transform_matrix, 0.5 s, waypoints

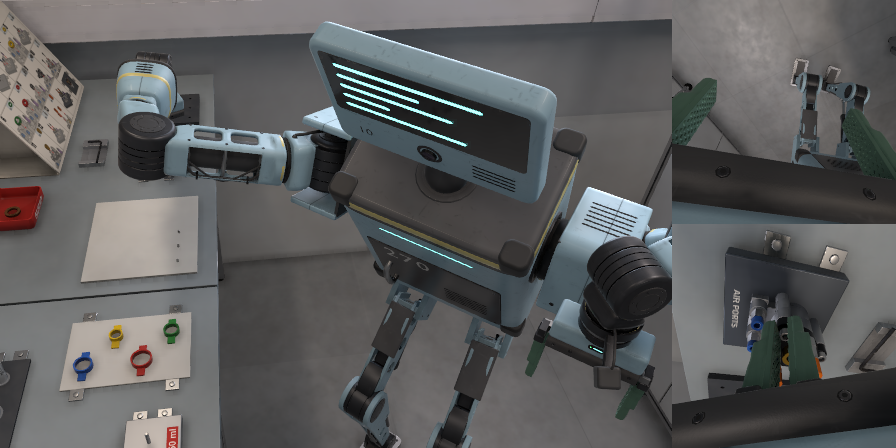R 45 -745 87, -8 -20 -98, 92 -39 1, 9. L 319 292 244, 0 0 -100, 0 -100 0, 110. Base. Camera 909 260 951, -65 -38 -66, -53 85 3
right matrix: 0.378 0.923 -0.076 0.045 0.902 -0.386 -0.195 -0.745 -0.209 0.006 -0.978 0.087; gripper: 0.009
left matrix: 1.000 0.000 0.000 0.319 0.000 -1.000 -0.001 0.292 0.000 0.001 -1.000 0.244; gripper: 0.110
base: 0.000 0.000 0.000

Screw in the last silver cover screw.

right matrix: 0.502 0.861 -0.078 0.045 0.839 -0.507 -0.199 -0.744 -0.211 0.034 -0.977 0.087; gripper: 0.024
left matrix: 1.000 0.000 0.000 0.319 0.000 -1.000 0.000 0.292 0.000 0.000 -1.000 0.244
